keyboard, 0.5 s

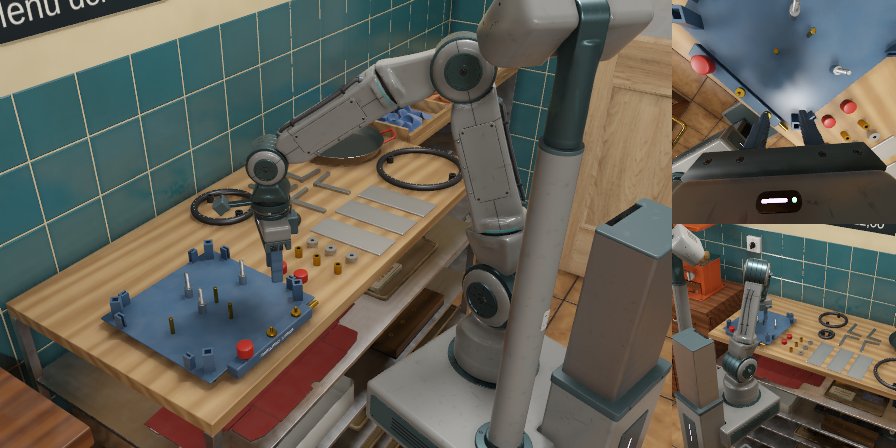R -114 730 1025, 0 100 0, -27 0 96, 42. Base. Camera 845, 0 53 85, 100 0 0

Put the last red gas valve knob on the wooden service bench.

> a39 f23 s125 q3
